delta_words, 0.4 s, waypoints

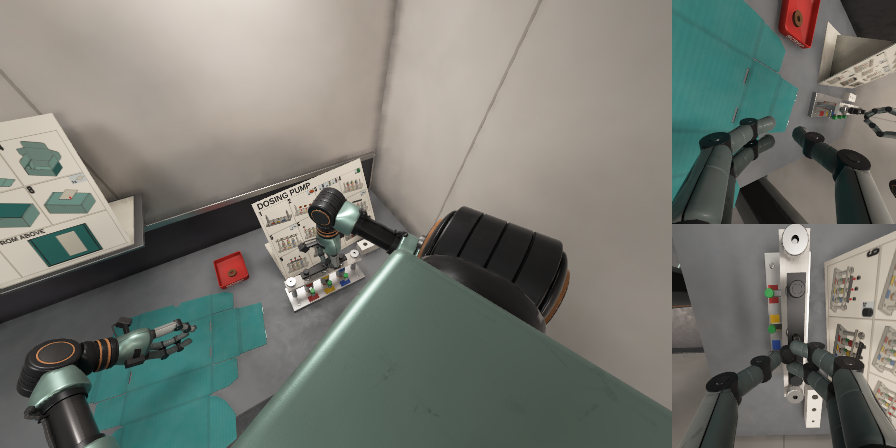R -20 652 399, 0 100 0, -48 0 88, 6, tips 0 -11 145, 12 15 147, -12 10 146. L -383 674 196, 53 72 45, 56 -70 44, 18, tips 0 18 146, 12 -17 146, -12 -17 147. Base. Head -50 50. Camera 816, 0 77 64, 100 0 0

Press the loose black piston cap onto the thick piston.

R left 15 down 8 away 5 cw 1 close 6t500512495i500488495m500493497 L right 1 tipaway 0 open 1i500500500m500500500 B500500500 E503500
